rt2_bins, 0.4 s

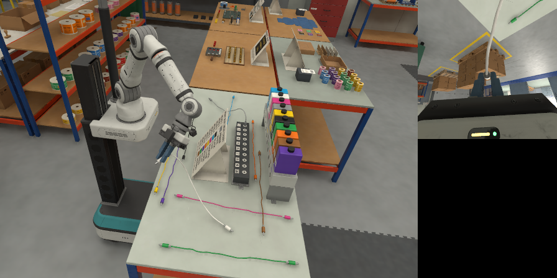R 371 -500 329, -41 -56 -72, 81 -58 -1, 13. Base. Camera 599 -1275 1066, -5 78 -62, 99 12 7

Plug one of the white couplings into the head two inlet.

0 128 141 190 137 122 175 255 128 128 128
